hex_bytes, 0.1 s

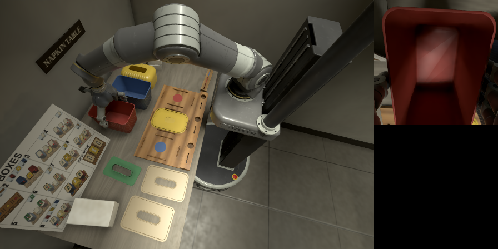R -324 726 459, 0 100 0, 24 0 97, 135, tips 0 -80 176, 30 78 178, 0 79 178, -30 78 178. Base. Camera 836, 6 88 48, 100 -7 0

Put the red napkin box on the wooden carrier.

8088048088008008001B8800800800800800800800800800800800800800800800
